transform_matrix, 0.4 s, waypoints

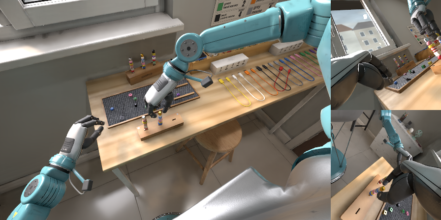R 443 -169 98, 1 -2 -100, 0 100 -2, 11, tips 15 28 124, 15 65 125, 6 43 71. L 519 22 55, 50 -64 -59, -54 30 -79, 2, tips 15 -38 124, 21 -55 125, 4 -56 125. Base. Camera 167 -36 520, 52 -29 -80, -49 -87 0
right matrix: -1.000 -0.003 0.013 0.443 -0.004 1.000 -0.020 -0.169 -0.013 -0.020 -1.000 0.098; gripper: 0.011; thumb: 0.015 0.028 0.124; index: 0.015 0.065 0.125; middle: 0.006 0.043 0.071
left matrix: -0.680 -0.541 0.495 0.519 -0.707 0.302 -0.640 0.022 0.197 -0.785 -0.587 0.055; gripper: 0.002; thumb: 0.015 -0.038 0.124; index: 0.021 -0.055 0.125; middle: 0.004 -0.056 0.125
base: 0.000 0.000 0.000

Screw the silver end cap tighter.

right matrix: -0.987 -0.161 0.017 0.444 -0.161 0.987 -0.017 -0.166 -0.014 -0.019 -1.000 0.117; gripper: 0.012; index: 0.015 0.066 0.125; middle: 0.006 0.043 0.074
left index: 0.021 -0.056 0.125
